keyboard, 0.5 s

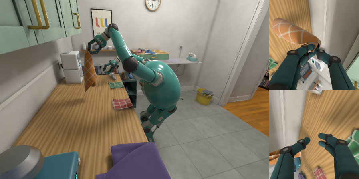R -286 387 1181, -69 57 -44, 35 80 48, 22, tips 0 -20 145, 12 19 147, -12 19 146. L -325 153 929, -76 64 5, -64 -76 -3, 0, tips 0 6 147, 12 -6 147, -12 -4 148. Base. Camera 1433, 1 44 90, 100 -3 0

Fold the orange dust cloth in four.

R> a12 r7 s31 i2 q15 j12
